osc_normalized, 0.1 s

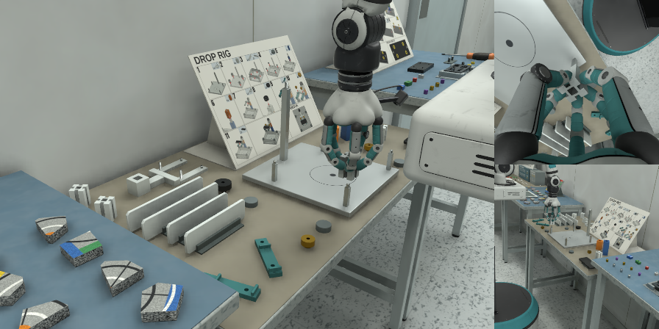R 355 -84 119, -1 -4 -100, 1 100 -4, 19, tips 0 -21 145, 18 -6 146, 8 13 144, -9 13 145, -20 -6 145. Base. Camera 36 642 471, 56 -71 -42, -79 -62 0

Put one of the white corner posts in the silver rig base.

[0.000, 0.000, 0.000, 0.000, 0.000, 0.000, 0.94, 0.000, 0.000, 0.000, 0.000, 0.000, 0.000, 0.000, 0.000, 0.000, 0.000, 0.000, 0.000, 0.000, 0.000, 0.000, 0.000, 0.000, 0.000]
